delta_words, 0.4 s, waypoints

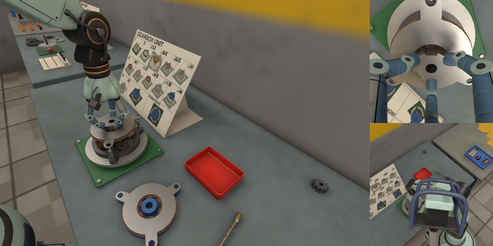R -207 350 440, 0 100 0, -93 0 36, 34, tips 0 -25 145, 22 13 146, -21 13 146. Base. Camera 465, 2 62 78, 100 -3 0

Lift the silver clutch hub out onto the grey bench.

R left 10 up 33 away 13 close 14t500531482i462478471m539477469
